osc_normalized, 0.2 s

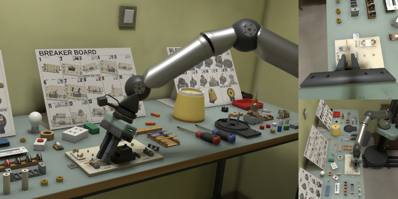R 770 103 31, 35 30 -89, 65 -76 0, 17. Camera 601 1122 500, 5 -96 -27, -99 -7 9

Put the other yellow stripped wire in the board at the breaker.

[0.002, 0.005, 0.044, 0.000, 0.000, 0.000, 0.75]
